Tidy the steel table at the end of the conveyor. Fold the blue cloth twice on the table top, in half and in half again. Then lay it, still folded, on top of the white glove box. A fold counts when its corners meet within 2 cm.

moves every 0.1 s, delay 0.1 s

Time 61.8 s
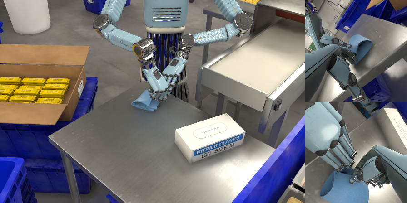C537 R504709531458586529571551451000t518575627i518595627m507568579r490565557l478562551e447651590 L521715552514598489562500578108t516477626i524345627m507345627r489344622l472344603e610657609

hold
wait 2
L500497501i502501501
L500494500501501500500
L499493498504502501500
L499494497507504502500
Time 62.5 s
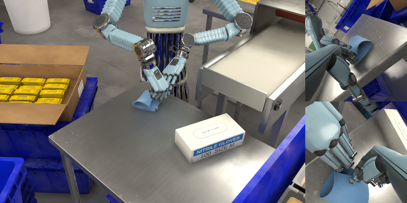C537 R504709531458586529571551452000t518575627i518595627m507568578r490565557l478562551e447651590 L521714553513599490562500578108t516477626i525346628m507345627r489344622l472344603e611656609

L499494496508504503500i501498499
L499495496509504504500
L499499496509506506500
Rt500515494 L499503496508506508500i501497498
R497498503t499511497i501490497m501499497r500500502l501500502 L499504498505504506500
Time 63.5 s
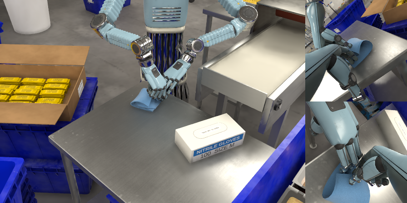C537 R501708534457586528572551453000t518572628i517606628m506569580r491562568l479561559e444651592 L520714551501600508571494570108t516477626i526343626m507345627r489344622l472344603e613646603

R491501496500498500500r500500502 Li499502501m499499501
R492501491500498500500l501500502
R491501487500498500500t499502499l501500502
R491502486500498500500l501500502
R493502487m500499500
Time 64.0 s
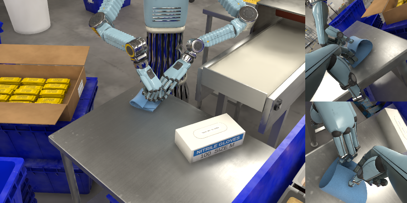C537 R496708530457586526574551456004t517569629i516609628m507570582r491563571l479560561e443650592 L520714551500600508572494570108t516477626i525345627m506344627r489344622l472344603e613646603

R495502489t498502500
R497501494i500499500
R498500498t499501500 Lm500501500
Ri500499500
Ri500499500
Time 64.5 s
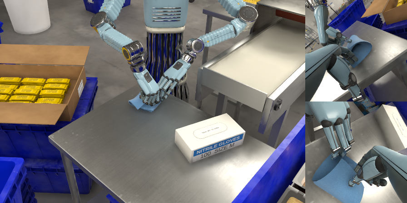C537 R494709526457586526575551457003t517569629i516609628m507570581r491563572l480560562e444648590 L520714551500600508572494570108t516477626i525345627m506344627r489344622l472344603e613646603

R500500500t499501499
Lm500501501
Ri501498499
Rt499502500
Lm500502501
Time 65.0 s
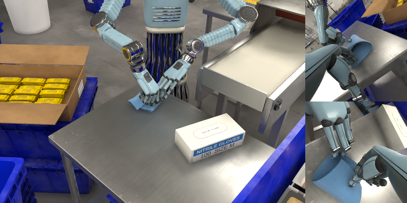C537 R493709526456586526574550456004t517568628i516608627m507570581r491563572l480560562e444648590 L520714551500600508572494570108t516477626i525345627m507344627r489344622l472344603e613646603

Ri500499500
hold
Ri499500501
hold
hold
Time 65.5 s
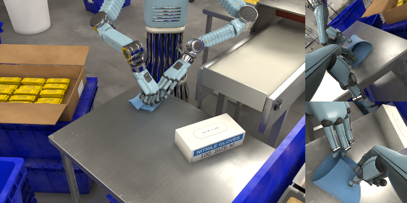C537 R493709526456586526574550456002t517569629i517608627m507569582r491563572l480560562e444648590 L520714551500600508572494570108t516477626i525345627m507344627r489344622l472344603e613646603

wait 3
Lm499502502
hold
hold
Lm500502501
Ri499500499
hold
hold
Lm500502500
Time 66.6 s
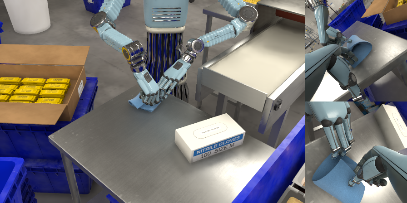C537 R493709526456586526574550456003t517569629i516608627m507569582r491563572l480560562e444648590 L520714551500600508572494570108t516477626i525345627m506345628r489344622l472344603e613646603

hold
hold
Ri500500501
hold
hold
Ri500499500
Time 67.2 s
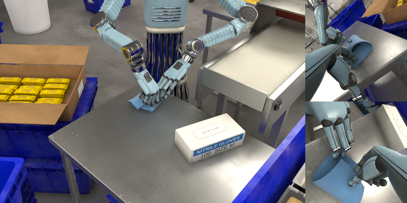C537 R493709526456586526574550456003t517569629i516609628m507569582r491563572l480560562e444648590 L520714551500600508572494570108t516477626i525345627m507345627r489344622l472344603e613646603

hold
hold
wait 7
Ri500499499
hold
Ri500499500 Lm500502501
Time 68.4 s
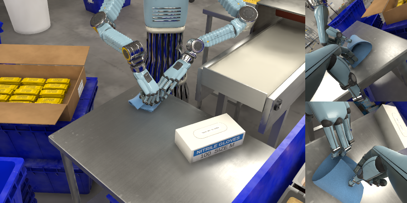C537 R493709526456586526574550456003t517569629i516608627m507569582r491563572l480560562e444648590 L520714551500600508572494570108t516477626i525345627m507345627r489344622l472344603e613646603

hold
hold
Ri500500501
Ri500500501
Ri500499500 Lm499503502
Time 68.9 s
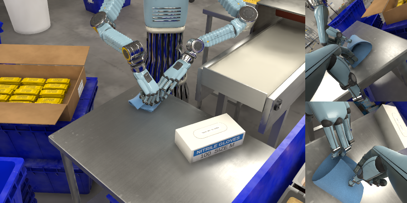C537 R493709526456586526574550456003t517569629i516609628m507569582r491563572l480560562e444648590 L520714551500600508572494570108t516477626i525345627m507345627r489344622l472344603e613646603

Ri500499499
hold
hold
Lm500502501
hold
hold
hold
Lm500502500
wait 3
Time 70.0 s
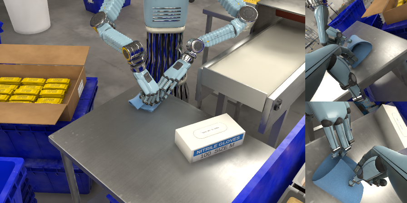C537 R493709526456586526574550456003t517569629i516608627m507569582r491563572l480560562e444648590 L520714551500600508572494570108t516477626i525345627m506345628r489344622l472344603e613646603

hold
hold
hold
hold
hold
Lm500501501
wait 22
Lm500502502
hold
hold
L501503501
Lm500501500
hold
hold
hold
hold
hold
hold
hold
hold
hold
hold
hold
hold
hold
hold
hold
hold
hold
hold
Lm501500500
hold
hold
Lm500501501
hold
hold
hold
hold
hold
Lm499501501
hold
hold
hold
hold
hold
hold
Lm500500501
hold
Lm501500500
hold
hold
hold
Lm500501501
hold
hold
hold
hold
hold
hold
hold
hold
Lm499501501
hold
hold
Lm500501501
hold
hold
hold
hold
hold
hold
hold
hold
hold
hold
hold
hold
hold
Lm501500500
hold
hold
hold
Lm500501501
hold
hold
hold
hold
hold
hold
hold
Lm499501501
hold
hold
hold
hold
hold
hold
Lm500501501
hold
hold
Lm501501500
hold
hold
hold
hold
Lm500501501
hold
hold
hold
hold
hold
hold
hold
hold
Lm499501501
hold
hold
hold
hold
Lm500501501
hold
hold
hold
Lm501501501
hold
hold
hold
hold
hold
hold
Lm500500501
hold
hold
hold
hold
hold
hold
hold
Lm499501500
hold
hold
hold
hold
Lm500501501
hold
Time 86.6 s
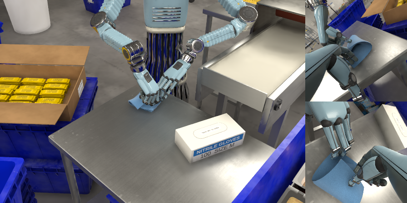C537 R493709526456586526574550456003t517569629i516608627m507569582r491563572l480560562e444648590 L520714551500600508572494570108t516477626i525345627m507345627r489344622l472344603e613646603

hold
hold
hold
hold
Lm501501501
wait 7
Lm500501500
hold
Lm499501500
Lm499501501
hold
hold
hold
Lm500501501
hold
Ri500501500
R502499499502501503500t499493499i500513500
R504498498503503505500t499482500i499522500
R505497497503505506500t499485500i500521500
R503497497504505506500t499488499i500510500
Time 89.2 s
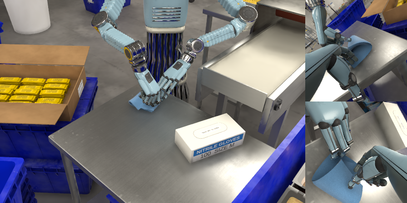C537 R494709525454584529572554456018t517561629i516620628m507570582r491563572l480560562e447647588 L520714551500600508572494570108t516477626i525345627m506345627r489344622l472344603e613646603

R502497497504504505500t499493499 Lm501501501
R502498497504504505500i500501500
R501498496503504506500
R500497495503505506500 Lm500501501
R497497493502505503500i500499500
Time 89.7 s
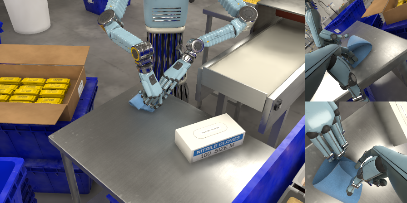C537 R495707524448576539561565455035t516548628i516631627m507569582r491563572l480560562e455643583 L520714551501600508571494570108t516477626i525345627m507345627r489344622l472344603e613646603

R495499492501504501500i500499500
R493499491
R492500490
R492502491499500500500
R491505493
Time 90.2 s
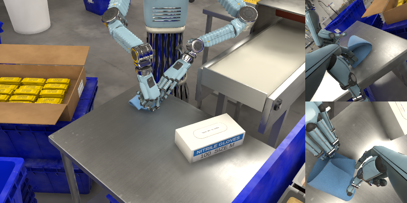C537 R492706519448573544556568453035t516548628i516630627m507569582r491563572l480560562e460640580 L520714551500600508571494570108t516477626i525345627m507345627r489344622l472344603e613646603

R491506495
R493506497
hold
R499501500 Lm499501500
hold
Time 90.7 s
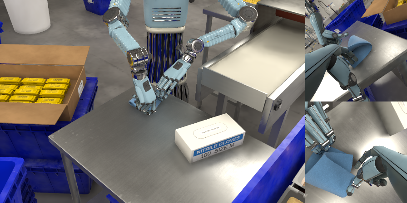C537 R488709517448574544556568453035t516548628i516630627m507569582r491563572l480560562e461639580 L520714551500600508571494570108t516477626i525345627m507345628r489344622l472344603e613646603

hold
R495501504500502500500
R490503508500504500500 Lm500501501
R488503510500504500500
R488501509
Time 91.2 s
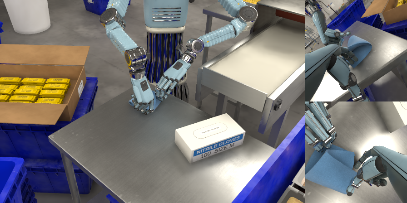C537 R485710519450574545554567450035t516548628i516630627m507569582r491563572l480560562e457641582 L520714551500600508572494570108t516477626i525345627m506345627r489344622l472344603e613646603

R489500509
R489499509t500505500i500494500
R493496506t500511499i500488500
R498494503t500511499i500488500 Lm501501501
R501492501t500512499i500488500
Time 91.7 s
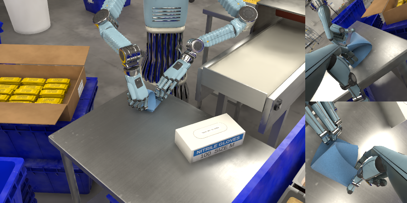C537 R480709524450574546554567450024t517554628i516622627m507569582r491563572l480560562e449643585 L520714551500600508572494570108t516477626i525345627m506345627r489344622l472344603e613646603

R503491500t499505500i500495500
R504491499t499505499i500496500
R505491499t499504499
R506493499t499504499
R505495498t499501500i500497500
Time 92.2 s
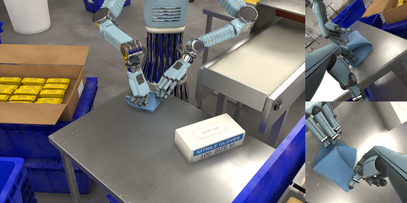C537 R482704523450574546554568450011t517564627i516613627m507570582r491563572l480560562e448642584 L520714551500600508571494570108t516477626i525345627m507345627r489344622l472344603e613646603

R503498498t499503500i501494499m500499497r500500497l500500498 Lm500501501
R502500498t499502500i500500499m500499500r500501500l500500501
R501501498i500502500
R501502499r500500501 Lm499502501
R502502499l501500500
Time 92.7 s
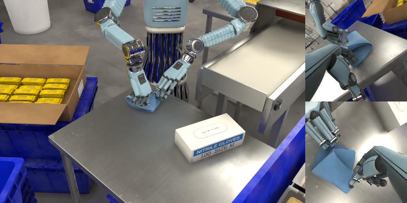C537 R484704522450574546554568450008t517565627i516612627m507569581r491563572l479560563e450641583 L520714551500600508571494570108t516477626i525345627m507345627r489344622l472344603e613646603

R502502499
R501501499
R501501499
hold
Lm500501500
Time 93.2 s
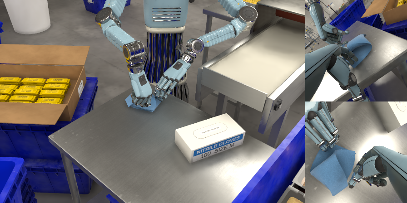C537 R485705522450574546554568450008t517565627i516612627m507569581r491563572l480560563e452641583 L520714551500600508572494570108t516477626i525345627m506345627r489344622l472344603e613646603

hold
hold
hold
R502500500501507500500t499497500i500503500
R503499500501514501500 Lm501501501
